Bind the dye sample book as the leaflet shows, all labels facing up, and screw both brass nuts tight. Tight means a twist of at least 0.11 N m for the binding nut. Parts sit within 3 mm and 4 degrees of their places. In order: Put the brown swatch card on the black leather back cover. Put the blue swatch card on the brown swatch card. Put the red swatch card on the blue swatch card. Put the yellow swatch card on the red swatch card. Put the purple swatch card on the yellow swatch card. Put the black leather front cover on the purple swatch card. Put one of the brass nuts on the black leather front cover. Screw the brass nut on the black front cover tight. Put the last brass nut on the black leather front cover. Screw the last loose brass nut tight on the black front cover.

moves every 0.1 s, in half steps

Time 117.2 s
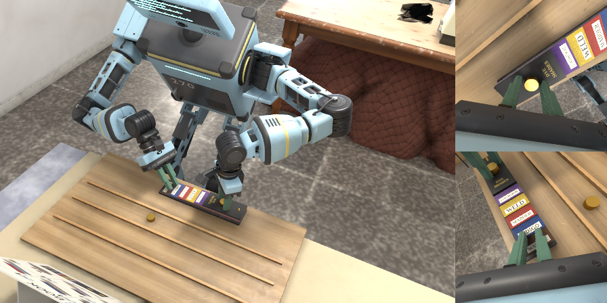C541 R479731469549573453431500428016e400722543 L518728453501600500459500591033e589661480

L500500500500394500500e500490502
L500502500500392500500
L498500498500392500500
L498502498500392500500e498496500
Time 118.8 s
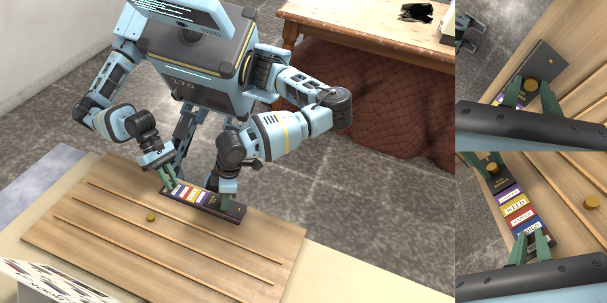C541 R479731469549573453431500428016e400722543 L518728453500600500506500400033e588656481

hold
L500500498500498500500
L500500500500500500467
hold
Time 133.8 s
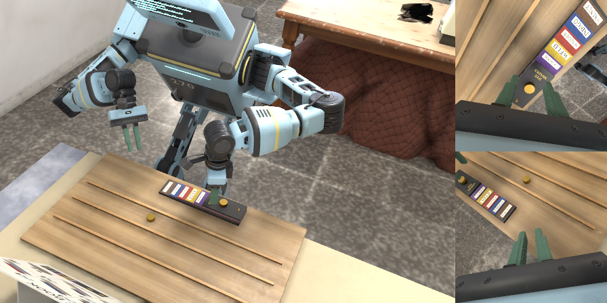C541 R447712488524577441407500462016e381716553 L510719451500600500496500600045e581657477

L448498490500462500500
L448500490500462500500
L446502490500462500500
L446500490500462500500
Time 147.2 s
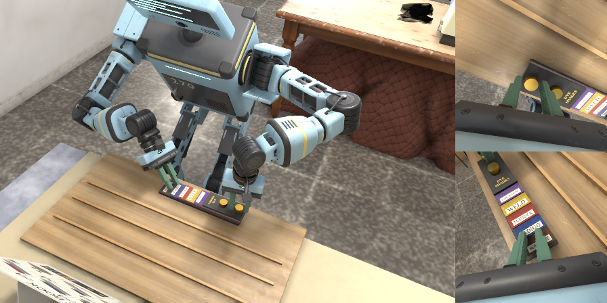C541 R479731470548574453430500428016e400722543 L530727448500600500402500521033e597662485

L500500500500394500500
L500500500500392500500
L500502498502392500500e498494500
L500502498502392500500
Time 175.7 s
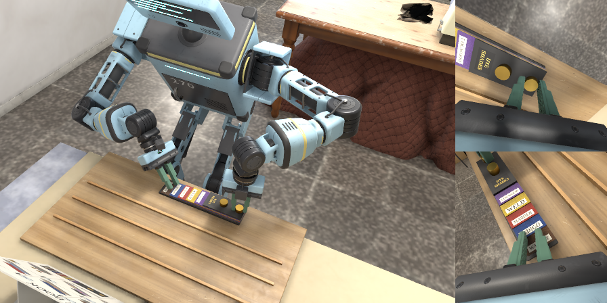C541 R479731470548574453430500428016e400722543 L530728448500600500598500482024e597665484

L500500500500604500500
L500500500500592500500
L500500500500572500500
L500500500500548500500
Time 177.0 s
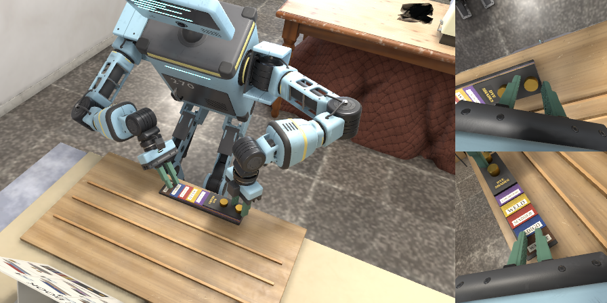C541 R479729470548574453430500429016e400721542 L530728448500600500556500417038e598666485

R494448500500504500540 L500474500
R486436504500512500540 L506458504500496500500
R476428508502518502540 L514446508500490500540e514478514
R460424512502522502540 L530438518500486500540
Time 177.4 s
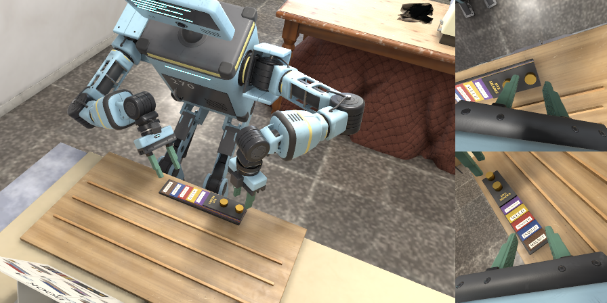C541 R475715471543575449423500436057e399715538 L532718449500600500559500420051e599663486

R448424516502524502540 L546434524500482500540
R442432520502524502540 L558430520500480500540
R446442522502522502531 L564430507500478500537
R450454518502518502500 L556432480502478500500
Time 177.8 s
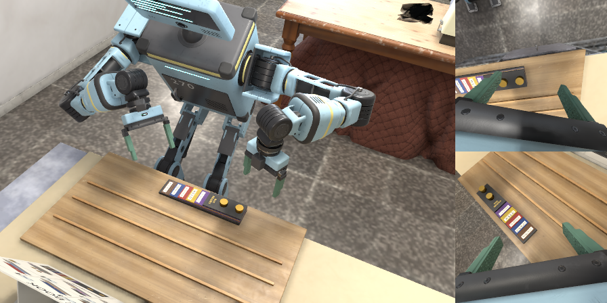C541 R463701475533576444414500450110e393708537 L544703452499600499571500430109e608661494

R458462514502514502500 L542438458502480500500
R468472510502512502500 L526450448500482498500e484474492
R478480508502508500500 L516460452500486498500
R488490504500504500500 L512470462500490498500
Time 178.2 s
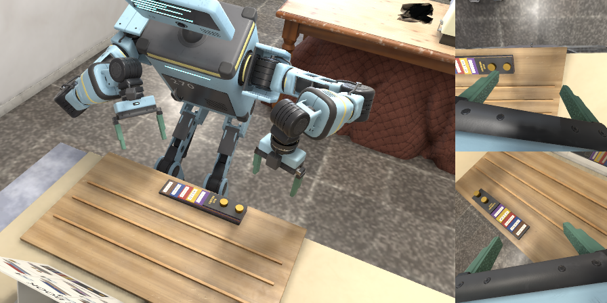C541 R457695478528577442410500456110e390704538 L550692442500600500579500439110e606657493

R496496500500502500500 L508480472500492500500
L504490484
hold
hold
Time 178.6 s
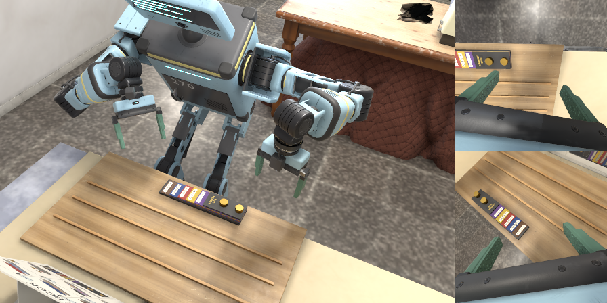C541 R457695478528577442410500457110e390703538 L551691439500600500581500441110e604656492

hold
hold
hold
hold
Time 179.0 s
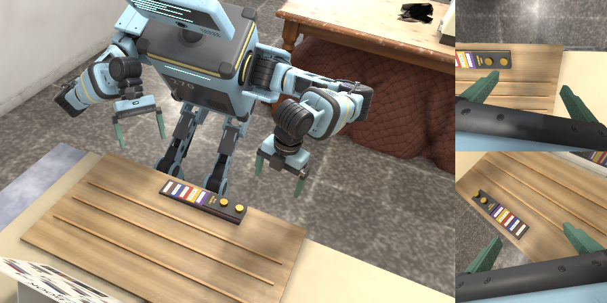C541 R457695478528577442410500457110e390703538 L551691439500600500581500441110e604656492

hold
hold
hold
hold
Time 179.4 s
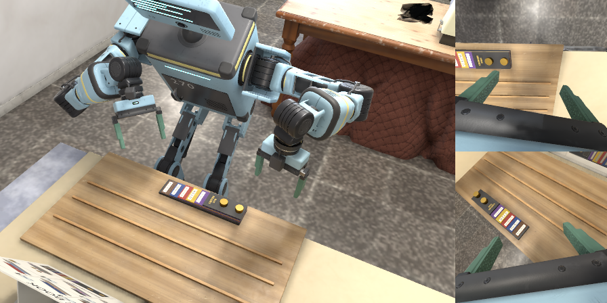C541 R457695478528577442410500457110e390703538 L551691440500600500581500441110e604656492

done
